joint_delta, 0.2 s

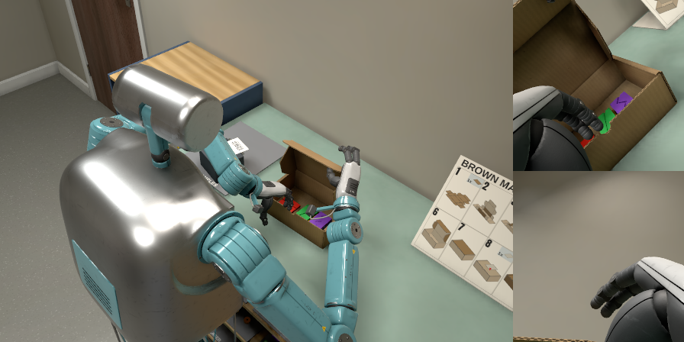R joints 20 39 -26 117 0 0 77, 517 -111 276, 52 82 -24, 56 -11 82, 50, tips 15 14 124, 21 79 125, 4 80 125. L joints 74 13 -95 123 27 -100 103, 376 -29 107, 6 -9 -99, -100 7 -7, 72, tips 15 -3 125, 22 -90 125, 4 -91 125. Torso joints 347. Base. Camera -326 -693 1146, 51 54 -67, 73 -69 0

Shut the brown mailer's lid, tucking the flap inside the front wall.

R498518486480508549507512t500491500i500509500m500508500 L501506483509473520490488t500492500i500509500m501508500 B500500500
